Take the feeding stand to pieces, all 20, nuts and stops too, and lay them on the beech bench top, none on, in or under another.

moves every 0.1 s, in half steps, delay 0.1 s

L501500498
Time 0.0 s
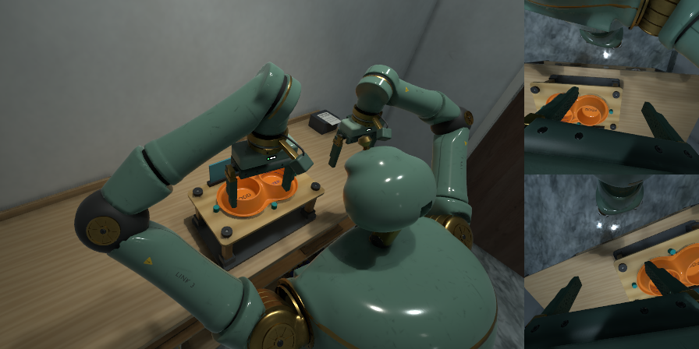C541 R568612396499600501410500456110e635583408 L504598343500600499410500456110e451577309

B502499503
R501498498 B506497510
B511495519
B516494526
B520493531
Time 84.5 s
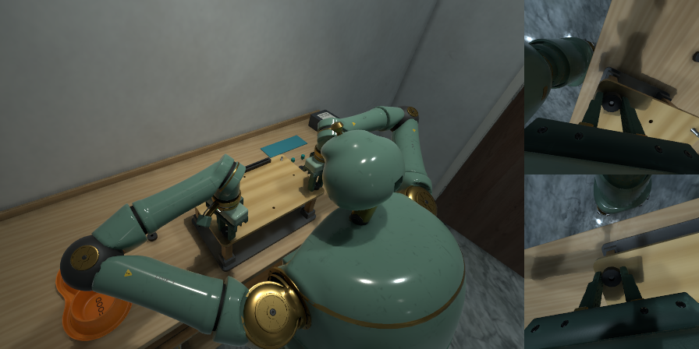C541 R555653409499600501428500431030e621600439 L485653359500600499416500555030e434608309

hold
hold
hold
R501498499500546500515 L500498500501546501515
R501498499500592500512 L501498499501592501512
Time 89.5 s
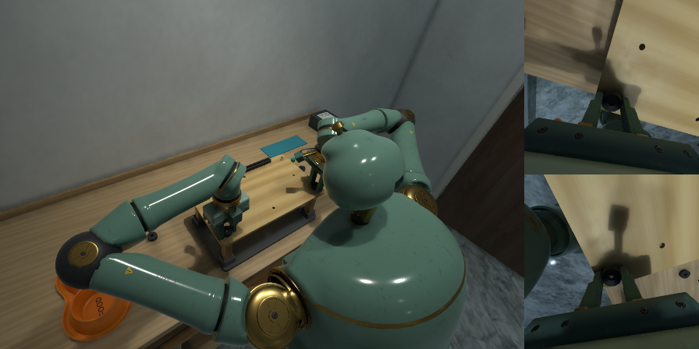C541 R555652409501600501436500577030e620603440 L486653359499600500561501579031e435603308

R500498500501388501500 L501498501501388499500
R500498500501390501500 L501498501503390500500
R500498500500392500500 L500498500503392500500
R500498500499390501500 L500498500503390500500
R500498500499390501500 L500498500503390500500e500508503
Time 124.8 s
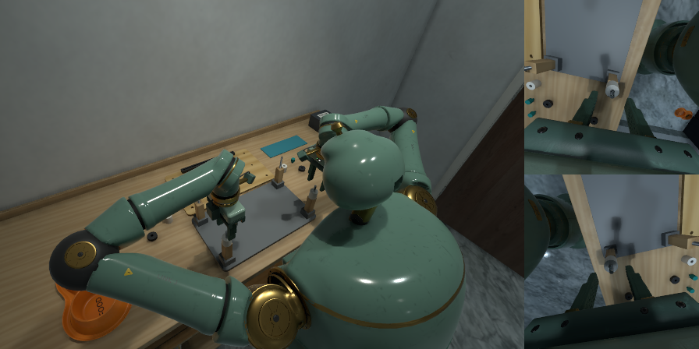C541 R555649409501600501442500581048e621601440 L485650357500600501559500419048e436598305

R500502497 L503502500
R500516497 L503516500
R500530497 L503530500
R500540500 L503540500
R500542500 L501542499
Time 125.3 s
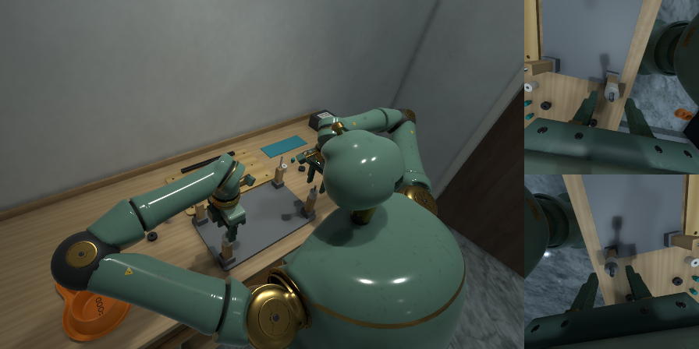C541 R555654409501600501442500581048e620605441 L486654358501600501559500419048e435601306

R501538499 L501538499
R501532499 L501532499
R501518499 L501520499
hold
R501500499
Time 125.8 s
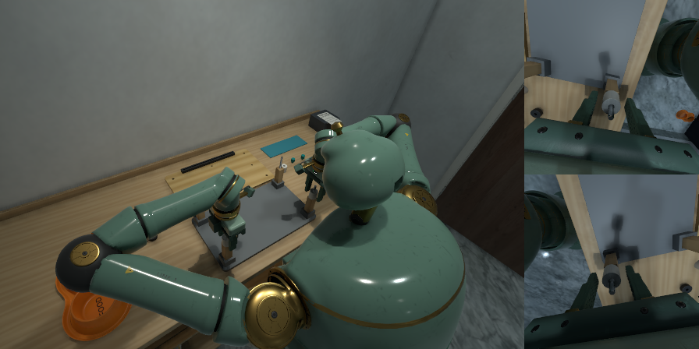C541 R555662409501600501441500581048e620608442 L486663358501600501559500419048e434605307

R501500499500500500460 L501498499500500500460
R500500500500500500460 L501498499500500500460
R500498500500500500460 L501498499500500500470
hold
hold
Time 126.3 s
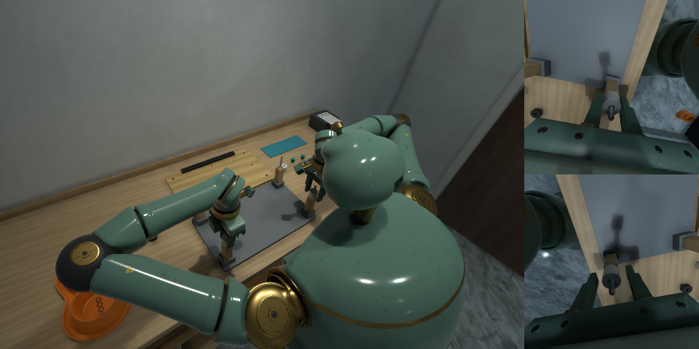C541 R555662409501600501441500581048e620608442 L486662357501600501559500419027e434605307

R501500499500500500460 L500500500
R501500499500500500490
R500500500500500500490
R500500500500500500490
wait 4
R501474499 L501474499
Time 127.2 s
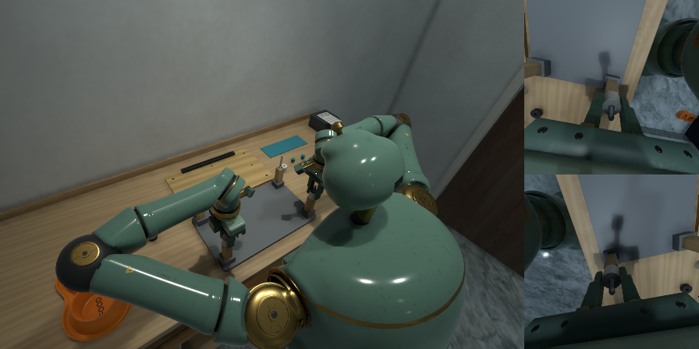C541 R555662409501600501441500581027e620608442 L486663358501600501559500419027e434605307

R500446500 L500446500
R501428499 L499428499
R506424503 L493426496
R526440528 L464442485
R550466555 L433464471
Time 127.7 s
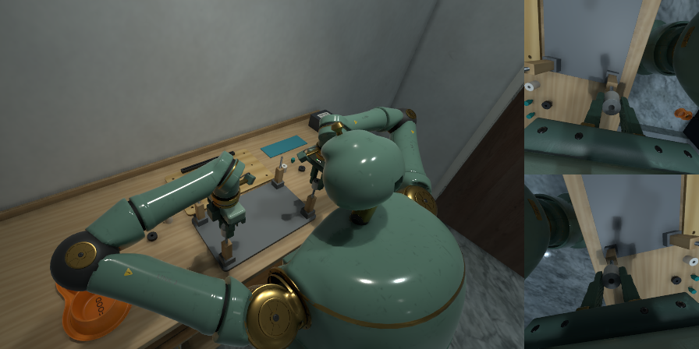C541 R556646410501600501441500581027e624601439 L484647357501600501558500419027e436598301

R566486570 L413484463
R569500576 L405500460
R567516577 L405516460
R563532573501502499500 L411532463
R547560555 L433560471
